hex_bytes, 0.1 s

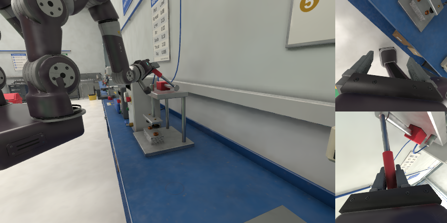R -65 2 854, 47 -12 88, -68 59 44, 28. L -561 74 913, 33 94 5, 76 -23 -61, 94. Camera 465, -1 25 97, 100 4 0

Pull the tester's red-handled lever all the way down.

83D87B7A78127CA721FFB7FF7FF8008008007FF000
